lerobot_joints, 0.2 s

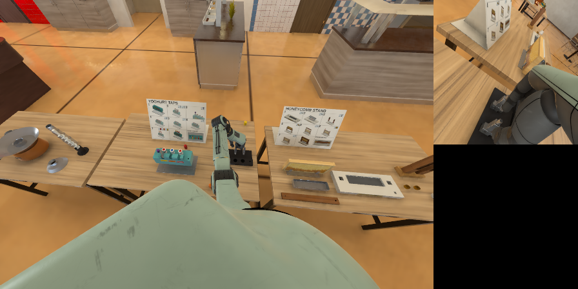R joints -56 33 61 -37 -99 95, 518 423 88, 0 0 -100, 72 -69 0, 17, tips 19 31 149, 20 82 150, 8 52 89, -14 48 80. Torso joints 733. Base. Head 53 55. Camera 74 58 902, 34 46 -82, 80 -60 0
{"j1.pos": -55.7, "j2.pos": 33.1, "j3.pos": 61.5, "j4.pos": -36.9, "j5.pos": -99.4, "j6.pos": 95.1, "grip.pos": 15, "thumb_x.pos": 19.3, "thumb_y.pos": 30.8, "thumb_z.pos": 148.7, "index_x.pos": 20.5, "index_y.pos": 81.9, "index_z.pos": 149.8, "middle_x.pos": 7.8, "middle_y.pos": 52.2, "middle_z.pos": 89.3, "ring_x.pos": -13.5, "ring_y.pos": 48.2, "ring_z.pos": 79.6, "t1.pos": 732.8, "forward.pos": 0.0, "left.pos": 0.0, "turn_left.pos": 0.0, "pan.pos": 53.1, "tilt.pos": 55.0}

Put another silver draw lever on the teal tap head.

{"j1.pos": -55.8, "j2.pos": 33.1, "j3.pos": 58.7, "j4.pos": -36.6, "j5.pos": -97.2, "j6.pos": 96.8, "grip.pos": 10, "thumb_x.pos": 19.3, "thumb_y.pos": 35.8, "thumb_z.pos": 148.7, "index_x.pos": 20.5, "index_y.pos": 77.9, "index_z.pos": 149.8, "middle_x.pos": 7.4, "middle_y.pos": 52.5, "middle_z.pos": 89.1, "ring_x.pos": -13.5, "ring_y.pos": 48.2, "ring_z.pos": 79.7, "t1.pos": 732.8, "forward.pos": 0.1, "left.pos": 0.0, "turn_left.pos": 0.0, "pan.pos": 52.9, "tilt.pos": 55.0}
